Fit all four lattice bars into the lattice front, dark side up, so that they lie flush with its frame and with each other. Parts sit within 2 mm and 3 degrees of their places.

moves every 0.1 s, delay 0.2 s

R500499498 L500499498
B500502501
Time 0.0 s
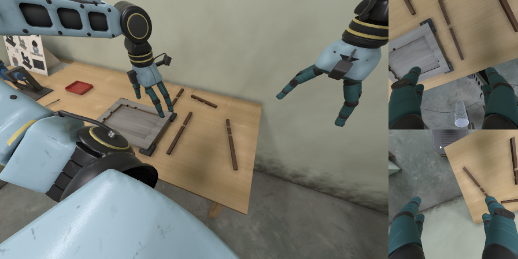C550 R570555319504600497426505567112t519434631i519566631m481566631r481434631e575514242 L462576347502600507574503433112t519566631i519434631m481434631r481566631e409509294 E544551

B502507503
R499500499 B503513507
B504520510
B506527513
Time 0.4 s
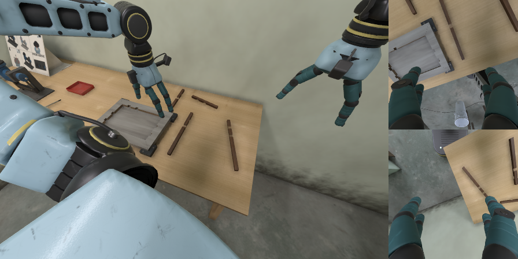C551 R568557317504600497427505568112t519434631i519566631m481566631r481434631e571516240 L460578346502600507573503432112t519566631i519434631m481434631r481566631e407511295 E544551

B508534516
B508539519
B509544522
B510548524
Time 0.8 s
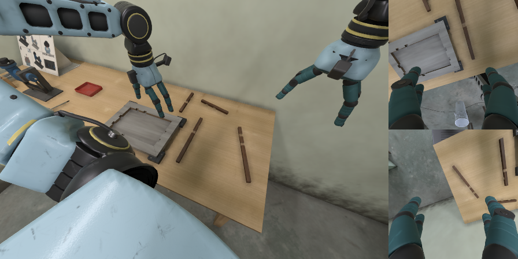C550 R570560324504600497426505567112t519434631i519566631m481566631r481434631e576518245 L462581351502600507574503433112t519566631i519434631m481434631r481566631e410514297 E544551

B510552526
B511555527
B512558528
B512560529
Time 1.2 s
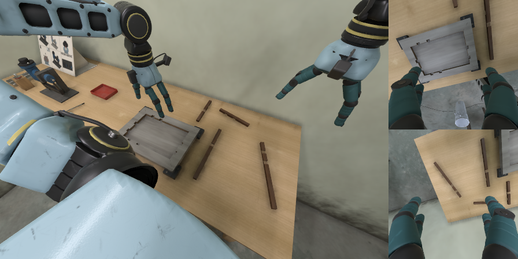C551 R565556326504600497425505565112t519434631i519566631m481566631r481434631e571515249 L456577351502600507576503435112t519566631i519434631m481434631r481566631e404510297 E544551

B512561530
B512560530
B512560530
B512559529
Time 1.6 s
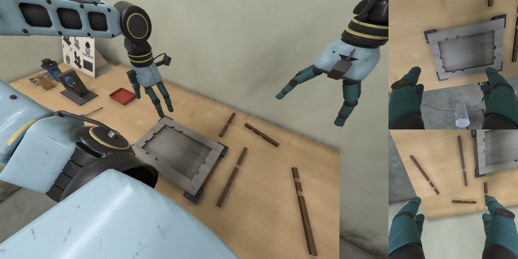C550 R568555323504600496426505567112t519434631i519566631m481566631r481434631e575513242 L460576350502600506574503433112t519566631i519434631m481434631r481566631e410509295 E544551

B511556528
B511553526
B510550524
B509546522
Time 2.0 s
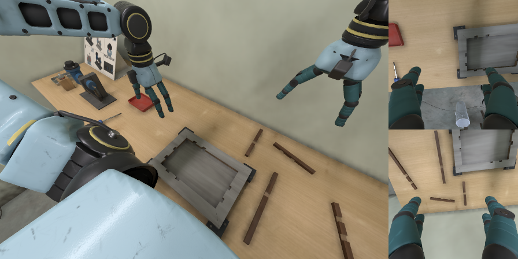C550 R569556321504600496426505567112t519434631i519566631m481566631r481434631e576514240 L460577347502600506575503433112t519566631i519434631m481434631r481566631e410510292 E544551

B508540520
B508535518
B506529515
L501499498 B505523511
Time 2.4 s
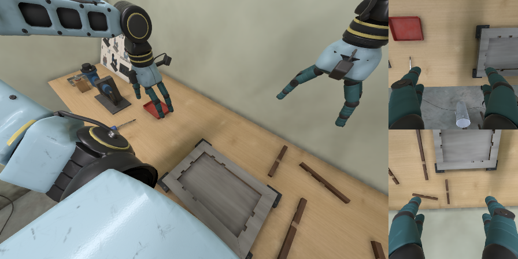C550 R573557322504600496427505568112t519434631i519566631m481566631r481434631e578516242 L465579350502600506573503432112t519566631i519434631m481434631r481566631e413511297 E544551

B504516508
B502510505
hold
hold
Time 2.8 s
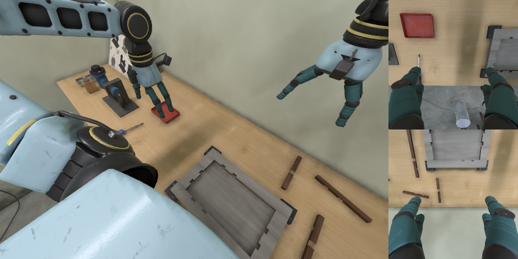C551 R568557317504600496426505567112t519434631i519566631m481566631r481434631e574515238 L460578344502600506574503433112t519566631i519434631m481434631r481566631e407511291 E544551

hold
hold
hold
hold
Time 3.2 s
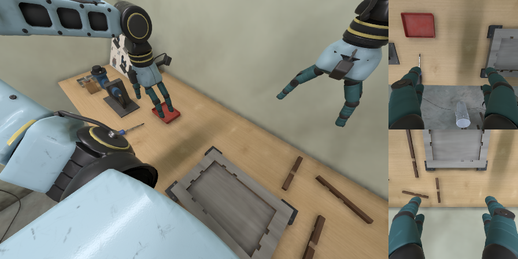C551 R572556320504600497426505567112t519434631i519566631m481566631r481434631e576515243 L464577347502600507574503433112t519566631i519434631m481434631r481566631e410510295 E544551

hold
hold
hold
E489503
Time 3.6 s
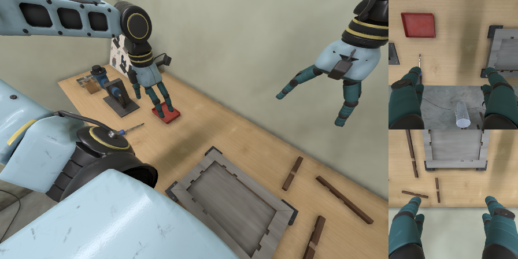C551 R568557316504600496426505567112t519434631i519566631m481566631r481434631e573515239 L460578344502600506574503433112t519566631i519434631m481434631r481566631e407511291 E544551

E464511
E430522
E399532
E378538
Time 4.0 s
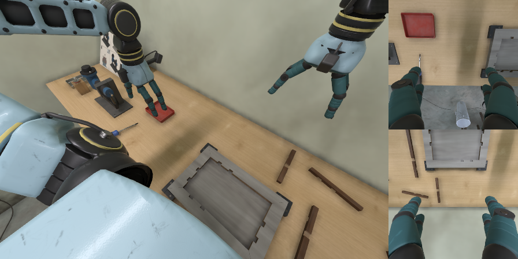C552 R564556320504600497423505563112t519434631i519566631m481566631r481434631e572515243 L454577342502600506577503436112t519566631i519434631m481434631r481566631e404510287 E537553

E371540
E381536
E406529
E442518
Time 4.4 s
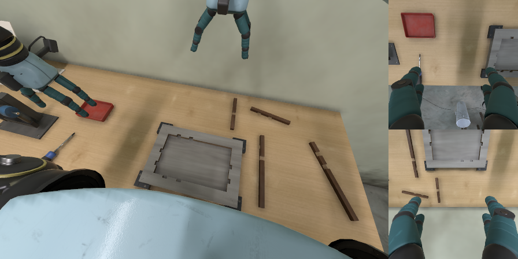C560 R517553347505600499403505522112t519434631i519566631m481566631r481434631e559512282 L410574316498600507598503478112t519566631i519434631m481434631r481566631e389507245 E506562

hold
hold
hold
hold
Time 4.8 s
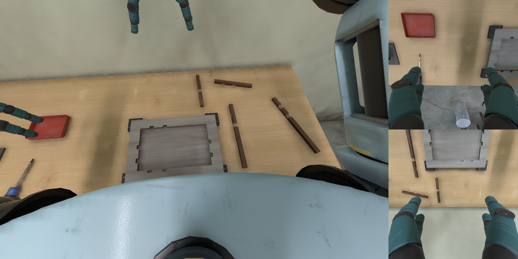C566 R477552345505600501401505489112t519434631i519566631m481566631r481434631e538510297 L385573281496600506599503511112t519566631i519434631m481434631r481566631e389506207 E495566

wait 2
R503500498t500504500i500496500m500496500r500504500
R506501498t500512500i500488500m500488500r500512500
R511502497500499500500t500512500
R516503496t500511500i500489500m500489500r500511500
R521505495500499500500t500511500i500490500m500490500r500510500
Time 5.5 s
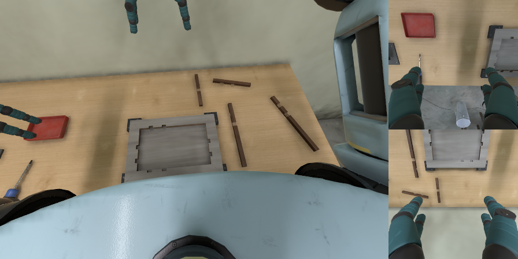C566 R477552344505600501401505487100t519442632i519559632m481559632r481441632e539510298 L385573280496600506599503513112t519566631i519434631m481434631r481566631e390506206 E494566

R527507495500498500500t500511500i500489500m500489500r500511500
R532509495t500511500i500489500m500489500r500511500
R535510495500498500500t500511500i500490500m500490500r500510500
R539510493499497500500t500511500i500489500m500489500r500511500
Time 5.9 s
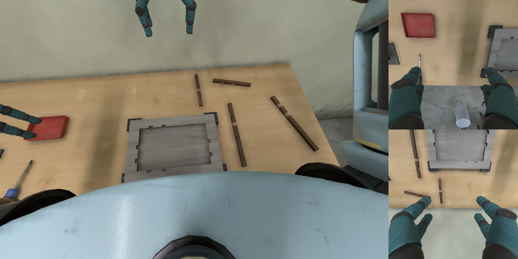C566 R482554343505600501401505486077t519455631i519548632m481548632r481452632e546508298 L385573280496600506599503513112t519566631i519434631m481434631r481566631e390506206 E494566

R542510492499497500500t500512500i500489500m500489500r500511500
R546512491499497500500t500512499i500489499m500489499r500511499
R549513492500497500500t500506499i500488499m500488499r500512499
R553515491500497500500t500506500i500489500m500489500r500511500
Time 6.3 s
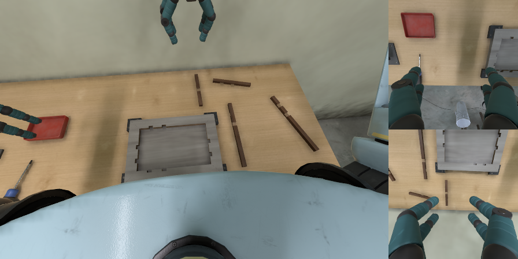C566 R496558341505600501402505483047t519470632i519534632m481534632r481466632e564507298 L385573280497600506599503513112t519566631i519434631m481434631r481566631e390506206 E494566

R556517489499496499500i500495500m500495500r500505500
R557519489499496499500t500501500i500499500m500499500r500501500
R558520489499496499500t500506499i500491498m500491498r500509498
R558521488499496499500t500501500i500499500m500499500r500501500e548514479
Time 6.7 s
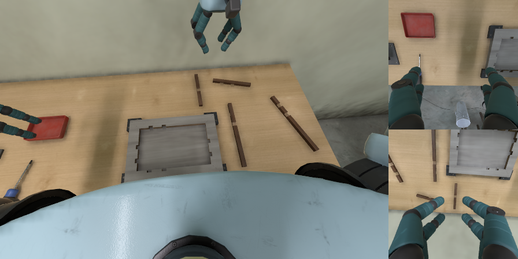C566 R513563338504600502402505479030t519478631i519524631m481524631r481476631e581509294 L385573280497600506599503513112t519566631i519434631m481434631r481566631e390506206 E494566

R560523487499496499500t500505499i500493498m500493498r500507498
R559523486500496499500t500498501i500502501m500502501r500498501
R559523487500496500500
R559525487500495500500t500497500i500503501m500503501r500497501
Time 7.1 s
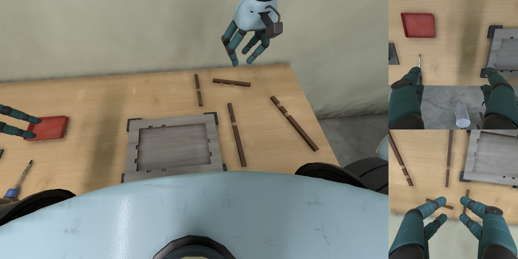C566 R533571335505600502404505474021t519481631i519519630m481519630r481481630e597515286 L384573280497600506599503513112t519566631i519434631m481434631r481566631e389506206 E494566

R559527488499495499500t500499500
R559529488499496499500
R557529487499496499500
R556530487500496499500e528545466
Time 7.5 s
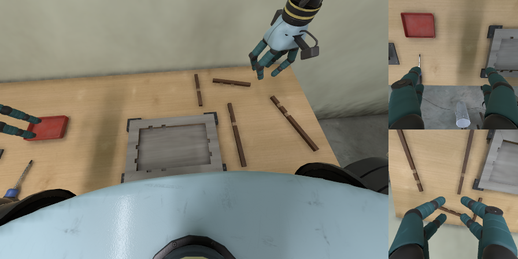C566 R550578331504600502405504469027t519478631i519521631m481521631r481479631e608523279 L384573280496600506599503513112t519566631i519434631m481434631r481566631e389506206 E494566

R555530487500496498500
R553532487500496498500
R550532488
R547533489500497499500
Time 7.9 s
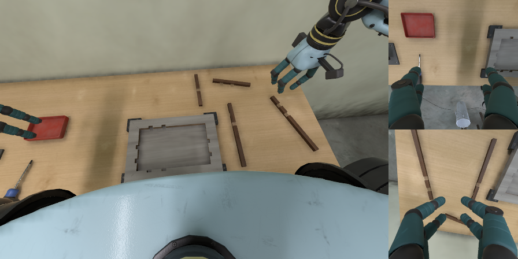C566 R568588327503600502407504465027t519478631i519522631m481522631r481478631e619538267 L384573280496600506599503513112t519566631i519434631m481434631r481566631e389506206 E494566

R544534490500497499500
R539535491500496499500
R534535492
R529533493500497498500
